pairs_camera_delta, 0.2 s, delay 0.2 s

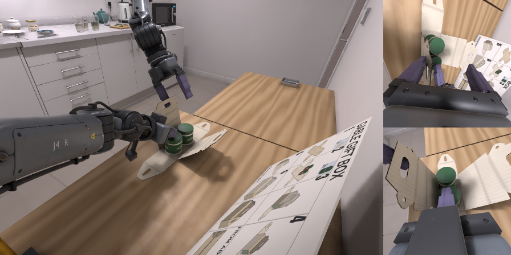R -63 16 633, 44 10 89, 82 36 -45, 0. L -47 -94 640, 42 88 21, 71 -17 -68, 94. Base. Camera 451, 6 -83 -56

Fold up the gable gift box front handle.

R: position x=-1 y=+5 z=+1 rotation rx=-0.7 ry=-0.3 rz=+0.3 | L: position x=+27 y=+14 z=-14 rotation rx=+3.8 ry=-2.9 rz=+4.5 grip=-1 | base forward=+0 left=+0 turn_left=+0.0
